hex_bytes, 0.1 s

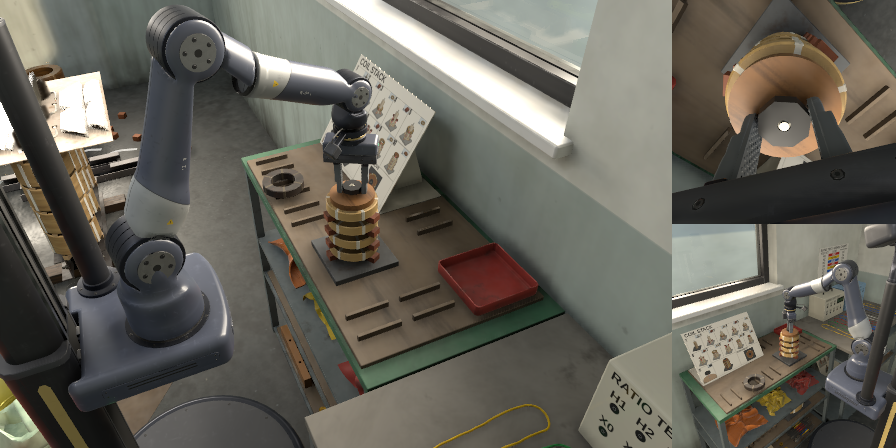R 8 667 965, 0 100 0, -99 0 15, 43. Base. Camera 881, -3 62 78, 100 4 0

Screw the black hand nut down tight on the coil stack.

8008008007FE803A78BAD800800800
